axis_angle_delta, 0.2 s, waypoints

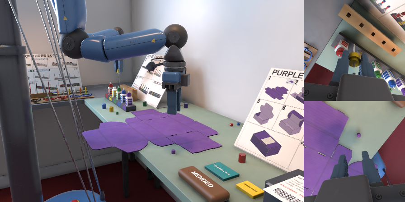R 337 -412 147, 0 0 -100, -77 -64 0, 30. L 455 416 175, 0 0 -100, 42 -91 0, 23. Base. Camera -81 -1070 366, 44 86 -24, 89 -46 -1

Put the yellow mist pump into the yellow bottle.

right position: 0.0 0.0 0.0; rotation: -0.01 0.02 1.00 0.6
left position: -0.7 -0.9 0.2; rotation: 0.00 0.00 1.00 24.5; gripper: 0.1
base: 0.0 0.0 0.0
